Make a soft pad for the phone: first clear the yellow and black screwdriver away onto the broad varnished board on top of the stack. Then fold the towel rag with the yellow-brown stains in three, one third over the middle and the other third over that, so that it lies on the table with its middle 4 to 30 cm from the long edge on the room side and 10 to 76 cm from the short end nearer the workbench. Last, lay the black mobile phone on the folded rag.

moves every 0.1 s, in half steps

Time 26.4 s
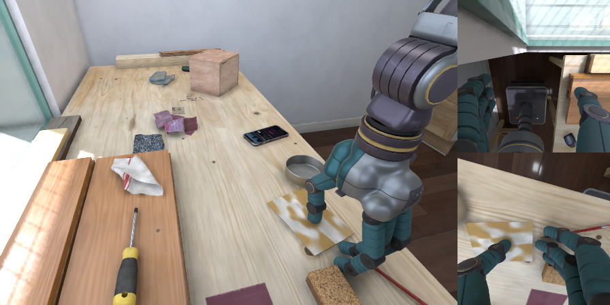C535 R562612334500600501547501412060t500427732i537536734m500515735r463536734e618428337 L434560173501600500476500597202t500620732i537383734m500383734r463383734e512397148

Rt500515500r500501501
Ri500501501
Rr500502501
hold
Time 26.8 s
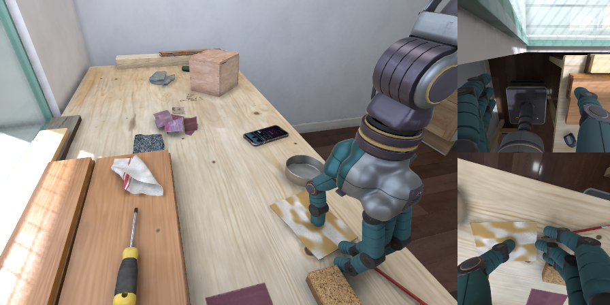C535 R562612334500600501547501412049t500438732i537536735m500515735r463536735e618428337 L434560173501600500476500597202t500620732i537383734m500383734r463383734e512397148

R502506500i500500501
Rt500503500
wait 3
Ri500500499m500486494r500500499
hold
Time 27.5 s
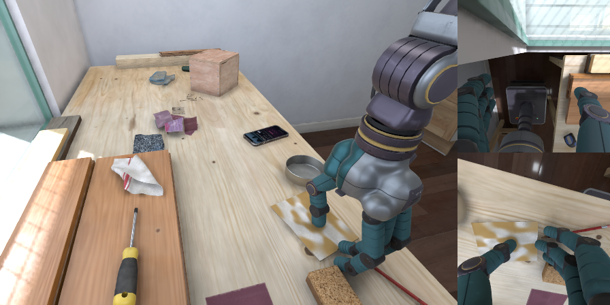C535 R562612334500600501547501412043t500441732i537537735m500512733r463537735e617428337 L434560173501600500476500597202t500620732i537383734m500383734r463383734e512397148

Ri500499499m500487494r500499499
Rm500492495
Ri500498501m500494496r500499501
Rm500496496
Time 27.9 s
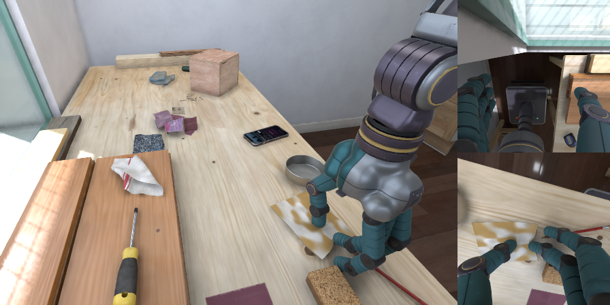C535 R562612334499600502547502412029t500441732i537536734m500499726r463536734e618429337 L434560173501600500476500597202t500620732i537383734m500383734r463383734e512397148

hold
hold
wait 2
R502502500
R502498500
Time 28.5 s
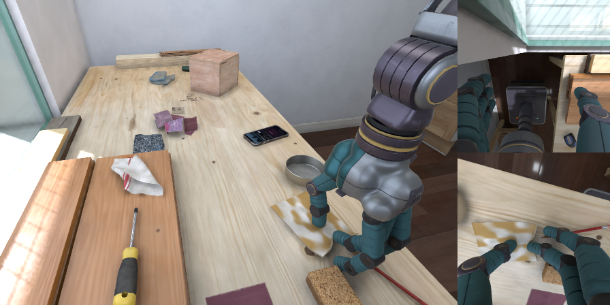C535 R562612334500600501547501412026t500442732i537536735m500496723r463536735e618428337 L434560173501600500476500597202t500620732i537383734m500383734r463383734e512397148

R502498500i500501500m500497496r500501500
hold
Ri500502500m500497496
hold
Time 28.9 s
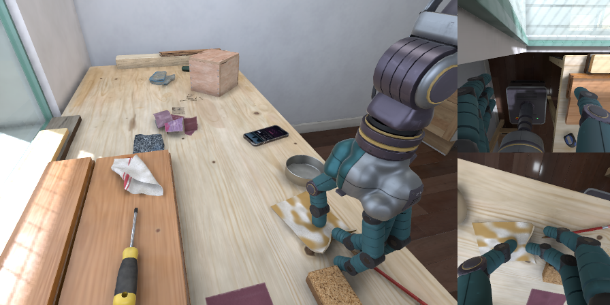C535 R562612335499600501547502412022t500442732i537536735m500492719r463536735e618428337 L434560174501600500476500597202t500620732i537383734m500383734r463383734e512397148

Rm500499498
Rt500503500i500504500r500497500
Rt500514502i500503500m500497497r500488498
Rt500511503i500494502r500485496
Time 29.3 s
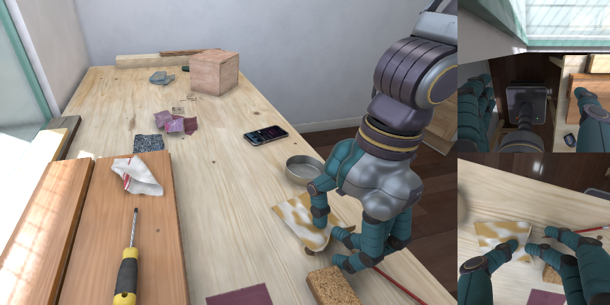C535 R562612335499600501547502412017t500445733i537539735m500491717r463532734e618428337 L434560174501600500476500597202t500620732i537383734m500383734r463383734e512397148

Rt500512502i500488498r500486495
Rt500515501r500486495
Rt500516499r500486494
Rt500517499r500487495
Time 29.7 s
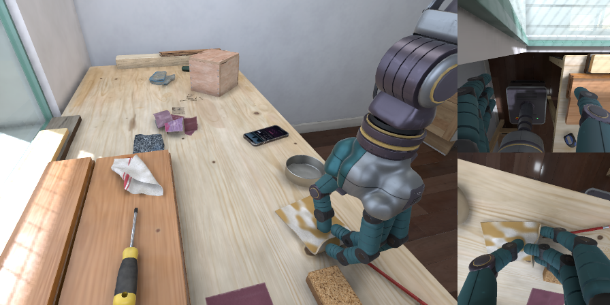C535 R562611335499600502547503412000t500462734i537527733m500489715r463511727e619428336 L434560173501600500476500597202t500620732i537383734m500383734r463383734e512397148

Rt500517498i500499500r500488495
Rt500517498r500489496
Rt500514498r500490496
R503502495r500491497
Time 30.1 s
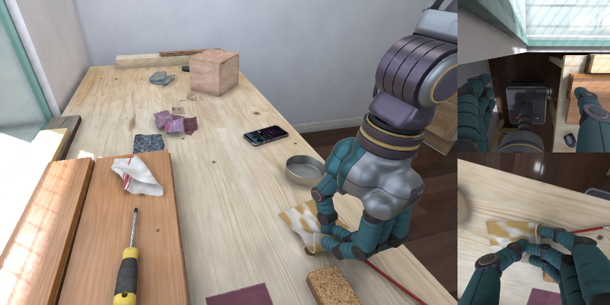C535 R562611335499600502547503412000t500472734i537527733m500492717r463498722e619428336 L434560173501600500476500597202t500620732i537383734m500383734r463383734e512397148

hold
hold
hold
Ri500494501
Ri500486495
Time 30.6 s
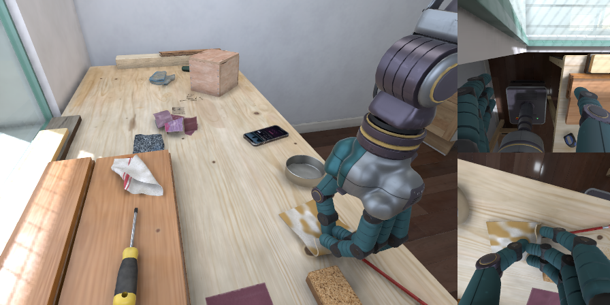C535 R562611335499600502547502412000t500473735i537525733m500493717r463493720e619428336 L434560173501600500476500597202t500620732i537383734m500383734r463383734e512397148

Ri500486495
Ri500486494
Ri500487494
Ri500487494
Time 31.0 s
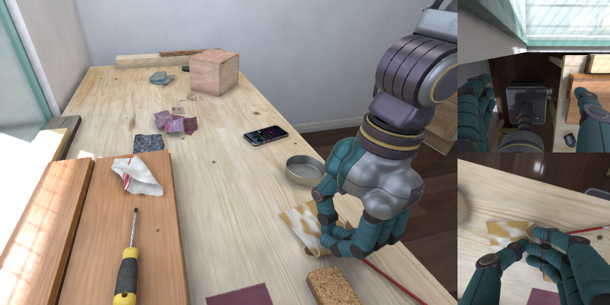C535 R562611335499600502547502412000t500473735i537507726m500493717r463493720e619428336 L434560173501600500476500597202t500620732i537383734m500383734r463383734e512397148

Ri500488494
Ri500491496
hold
hold
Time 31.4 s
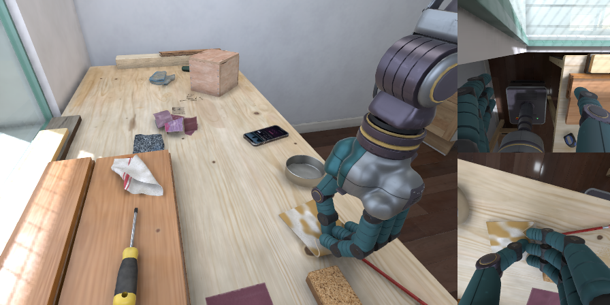C535 R562611335499600502547502412000t500473735i537495720m500493717r463493720e618428336 L434560173501600500476500597202t500620732i537383734m500383734r463383734e512397148

hold
hold
R503506495
R503508495
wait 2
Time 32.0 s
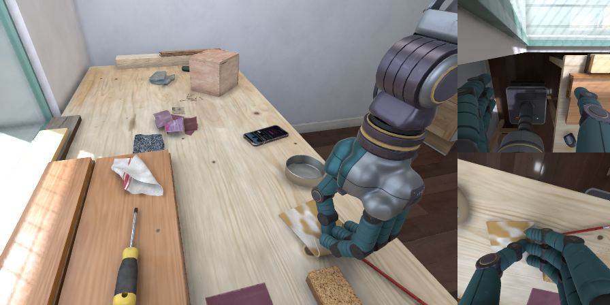C535 R562611335499600503547503412000t500473735i537494720m500493717r463493720e619428336 L434560173501600500476500597202t500620732i537383734m500383734r463383734e512397148

Rt500491497
Rt500488499
Rt500486500
Rt500481502
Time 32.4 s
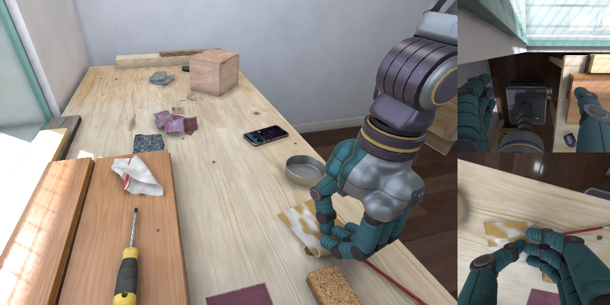C535 R562612334499600502547502412000t500465732i537494720m500489715r463493720e619429337 L434560173501600500476500597202t500620732i537383734m500383734r463383734e512397148

Rt500481502
Rt500481501
Rt500481501
Rt500481500
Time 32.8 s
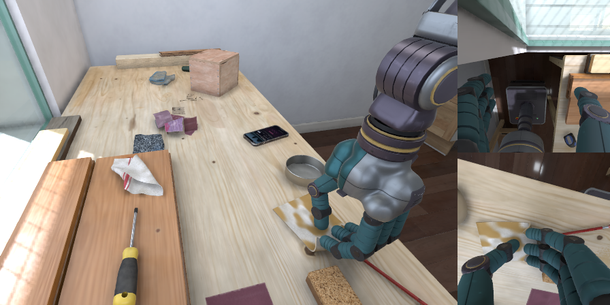C535 R562612334499600502547502412012t500449733i537494720m500489715r463493720e619429337 L434560173501600500476500597202t500620732i537383734m500383734r463383734e512397148

Rt500481499
Rt500483499
hold
hold
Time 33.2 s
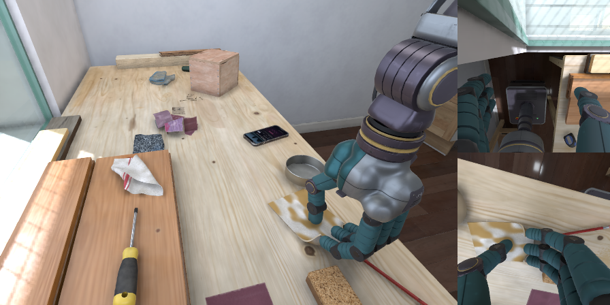C535 R562612334499600502547502412031t500430732i537494720m500489715r463493720e619429337 L434560174501600500476500597202t500620732i537383734m500383734r463383734e512397148

hold
hold
Rm500512508
hold
Rm500513507
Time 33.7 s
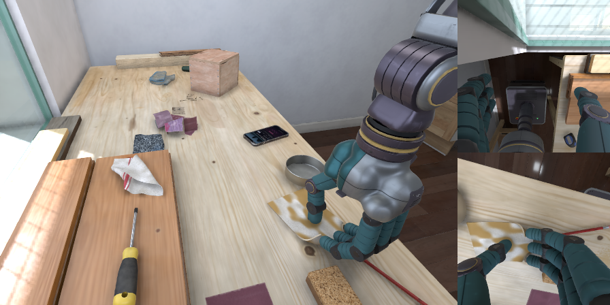C535 R562612334499600502547502412042t500429732i537494720m500499722r463493720e619429337 L434560174501600500476500597202t500620732i537383734m500383734r463383734e512397148

Rm500513507
Rm500513507
Rm500511505
Rm500508504
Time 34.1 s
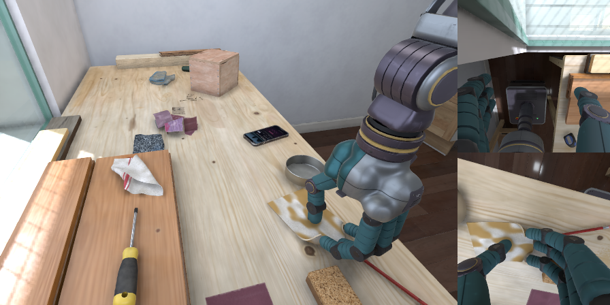C535 R562612334499600502547502412057t500429732i537494720m500513729r463493720e619429337 L434560174501600500476500597202t500620732i537383734m500383734r463383734e512397148

Rm500506504
hold
Rm500504503
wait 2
Ri500513507m500503502r500513507
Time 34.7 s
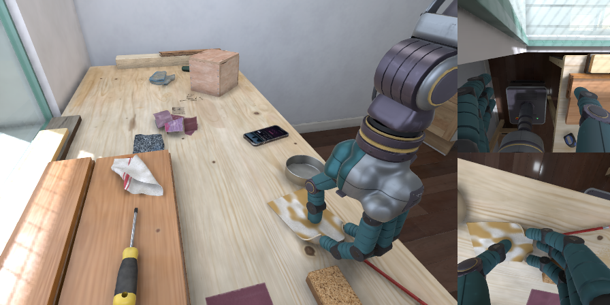C535 R562612334499600502547502412063t500428732i537494720m500519734r463493720e619429337 L434560173501600500476500597202t500620732i537383734m500383734r463383734e512397148

Rm500504503
Ri500513507m500506503r500513507
Ri500514506m500507503r500514506
Ri500514505m500509503r500513505
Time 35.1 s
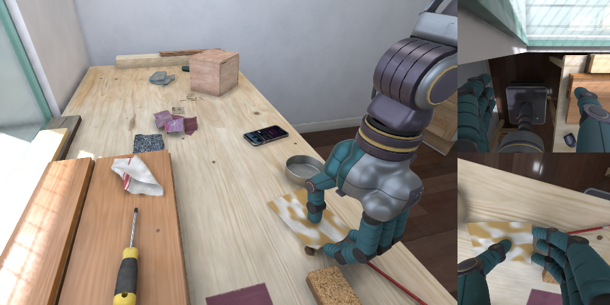C535 R562612335499600501547501412063t500428732i537510729m500519734r463510729e618429337 L434560173501600500476500597202t500620732i537383734m500383734r463383734e512397148

Ri500513504m500510503r500512504
Ri500512503m500511503r500511503
Ri500511502m500511503r500511502
Ri500511501m500511502r500510501
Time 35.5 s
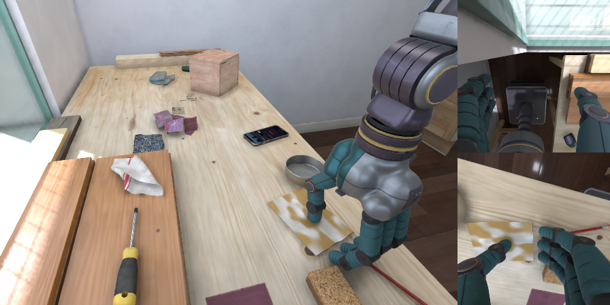C535 R562612335499600501547501412065t500428732i537525733m500521735r463523733e618428337 L434560173501600500476500597202t500620732i537383734m500383734r463383734e512397148

Ri500510501m500509502r500510501
Rm500507502r500508501
Rm500503502
Rm500500502r500504500
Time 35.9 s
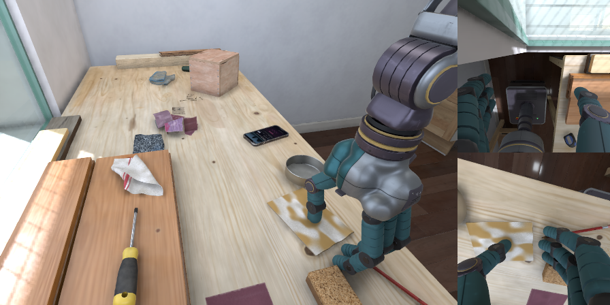C535 R562612335499600501547501412068t500428732i537535734m500524735r463534734e618428337 L434560173501600500476500597202t500620732i537383734m500383734r463383734e512397148

Ri500502501m500493501r500505500
hold
Ri500501500m500493501r500501500
Ri500499500m500493500r500498500
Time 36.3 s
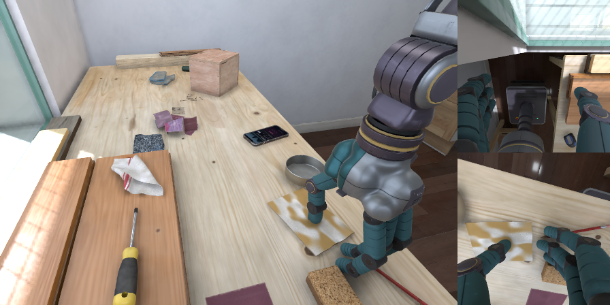C535 R562612334500600501547501412063t500427732i537537735m500518736r463539735e618428337 L434560173501600500476500597202t500620732i537383734m500383734r463383734e512397148

Rm500492499
Rm500491498
Rm500494498
Ri500499500m500501499
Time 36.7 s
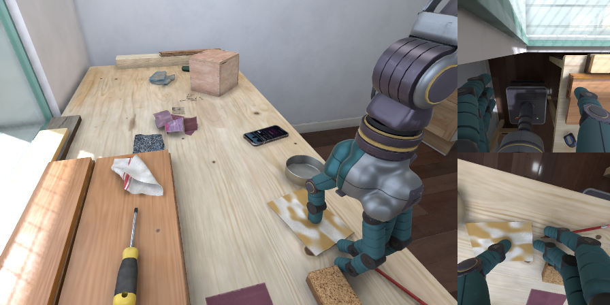C535 R562612334500600501547501412054t500427732i537537735m500509734r463537734e617428337 L434560173501600500476500597202t500620732i537383734m500383734r463383734e512397148

Rm500505500
Rm500506501
Ri500498499r500499500
hold
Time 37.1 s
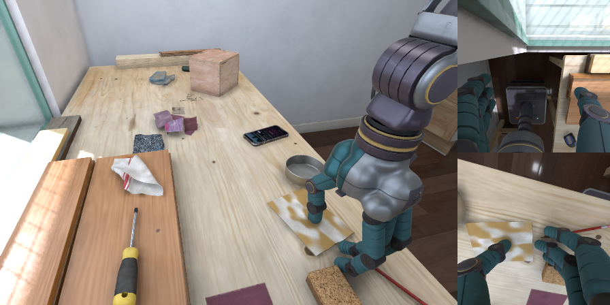C535 R562612334500600501547501412059t500427732i537536734m500514734r463537734e618428337 L434560173501600500476500597202t500620732i537383734m500383734r463383734e512397148

Ri500498500r500498501
Ri500500501
R500502502
R500504502i500502500
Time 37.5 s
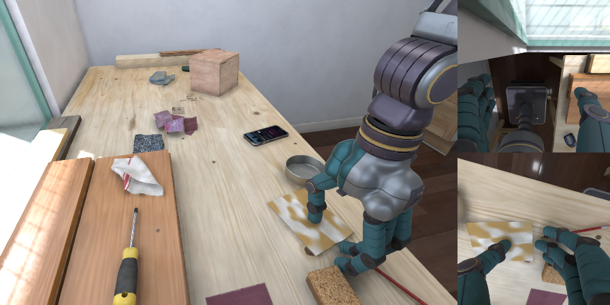C535 R562612334499600500547501412059t500427732i537535734m500515734r463536735e618428337 L434560173501600500476500597202t500620732i537383734m500383734r463383734e512397148

Ri500503500
Ri500504501r500498500
Ri500504501r500498499
hold
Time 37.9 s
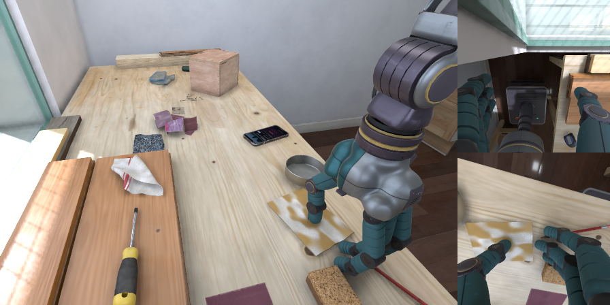C535 R562612334499600500547501412059t500427732i537537734m500515734r463535734e618428337 L434560173501600500476500597202t500620732i537383734m500383734r463383734e512397148

Ri500504502r500499499
R502504500t500516500i500503502r500501500
R502504500i500502502
Rt500513500i500501502
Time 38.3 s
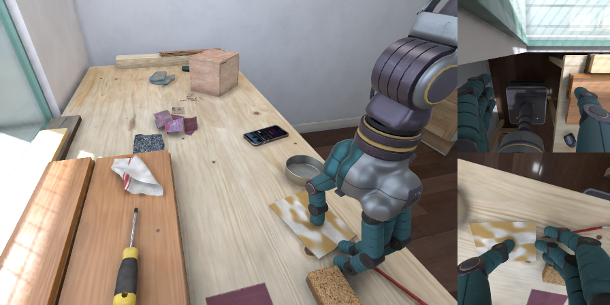C535 R562612334500600501547501412048t500439732i537537735m500515734r463535734e617429337 L434560173501600500476500597202t500620732i537383734m500383734r463383734e512397148

Ri500500502
Ri500499501
Ri500499501
Ri500499500
hold
Ri500499499
Ri500498499
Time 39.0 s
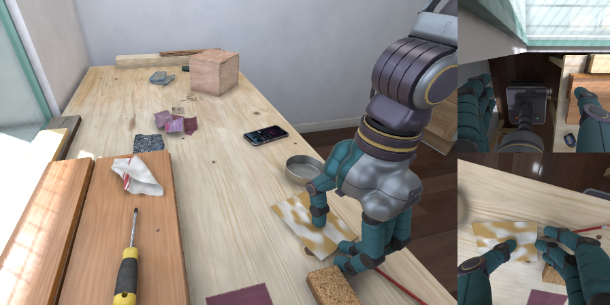C535 R562612334500600501547501412046t500441732i537537735m500515734r463535734e617429337 L434560173501600500476500597202t500620732i537383734m500383734r463383734e512397148

Ri500498499
Rr500501501
hold
Ri500500501m500488495r500502502
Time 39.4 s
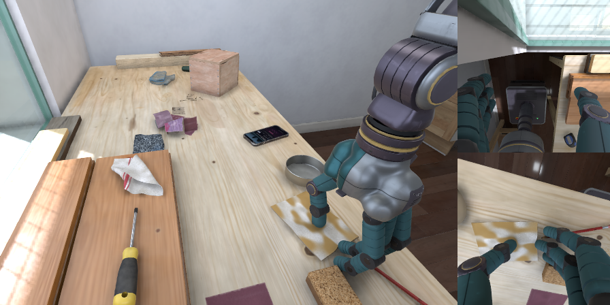C535 R562612334499600501547502412045t500441732i537535734m500515734r463536734e618429337 L434560173501600500476500597202t500620732i537383734m500383734r463383734e512397148

Ri500501501m500487494
Ri500502502m500489495r500503502
Ri500503502m500493496
Ri500504502m500495496r500504501
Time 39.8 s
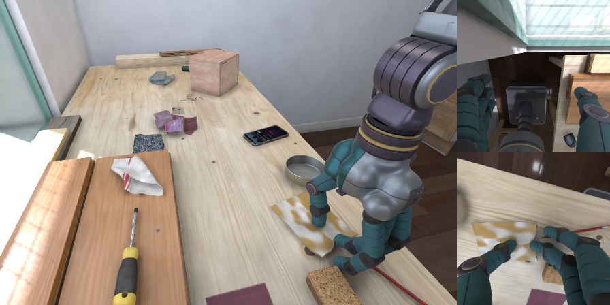C535 R562612334499600501547501412032t500442732i537535735m500502728r463536735e618428337 L434560173501600500476500597202t500620732i537383734m500383734r463383734e512397148

Rr500505501
Ri500505502m500497497
hold
hold
hold
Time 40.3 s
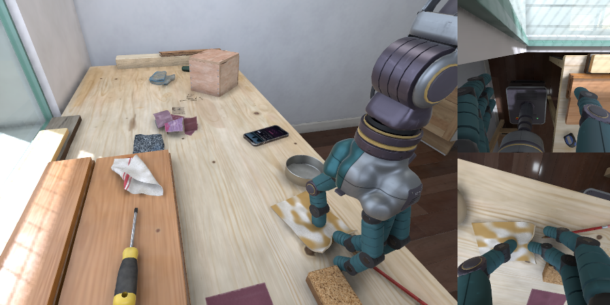C535 R562612335500600501547501412027t500442732i537536735m500497724r463536735e617428337 L434560173501600500476500597202t500620732i537383734m500383734r463383734e512397148

R501500498498500500500
R502496500e504508501
Ri500500499m500499498r500498499e504508501
Ri500499498
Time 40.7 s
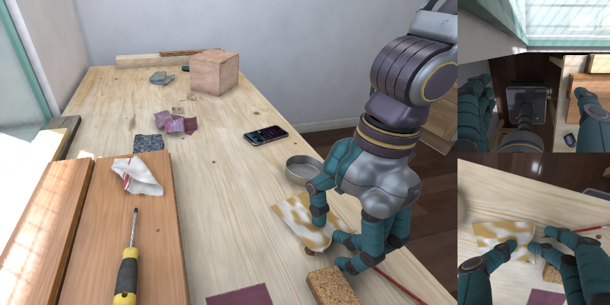C535 R562612335500600500547500412026t500442732i537538736m500497723r463539736e618428337 L434560174501600500476500597202t500620732i537383734m500383734r463383734e512397148

R501498498500500500500i500497498
hold
hold
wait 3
R503500497
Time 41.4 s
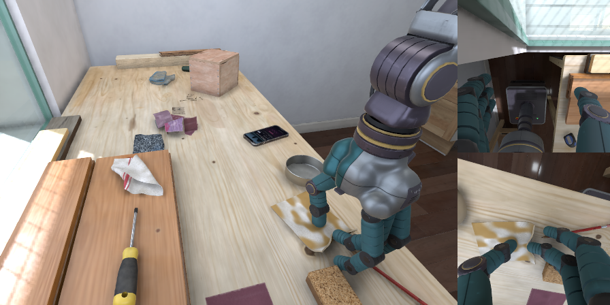C535 R562612335500600500547500412025t500442732i537536734m500496722r463536734e618428337 L434560173501600500476500597202t500620732i537383734m500383734r463383734e512397148

hold
hold
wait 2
Ri500494502r500493501
Ri500491500r500490499
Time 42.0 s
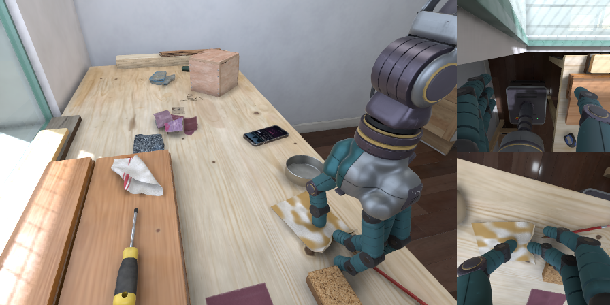C535 R562612334500600500547500412026t500442732i537535735m500496722r463535735e618429337 L434560174501600500476500597202t500620732i537383734m500383734r463383734e512397148

Ri500489499r500489499
Ri500487497r500489498
Ri500488497r500489498
Ri500489497r500489498
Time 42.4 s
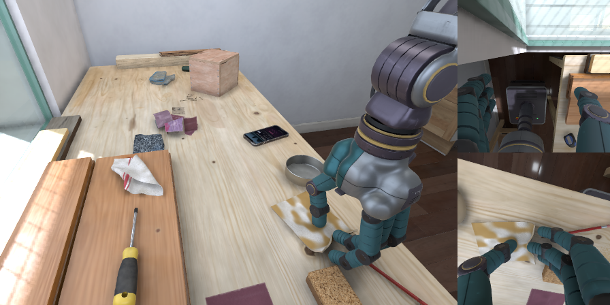C535 R562612334500600500547500412026t500442732i537522733m500496722r463522733e618429337 L434560174501600500476500597202t500620732i537383734m500383734r463383734e512397148

Ri500490498r500489498
Ri500490498r500489497
Ri500491498r500490497
hold
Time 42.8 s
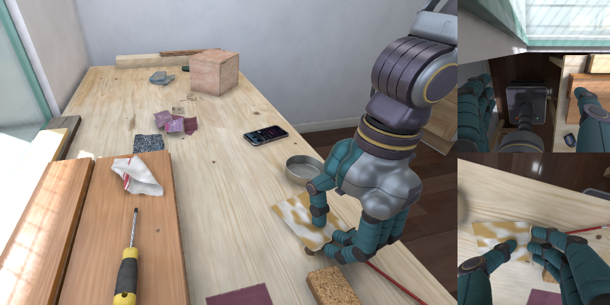C535 R562612335500600501547500412026t500442732i537507730m500496722r463507730e618429337 L434560174501600500476500597202t500620732i537383734m500383734r463383734e512397148

hold
hold
Rt500516500
hold
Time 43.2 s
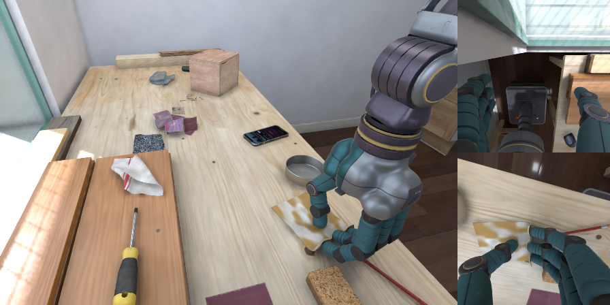C535 R562612335500600501547501412023t500445732i537505729m500496722r463504729e618429337 L434560174501600500476500597202t500620732i537383734m500383734r463383734e512397148

Rt500516500
Rt500515500
hold
R501500498
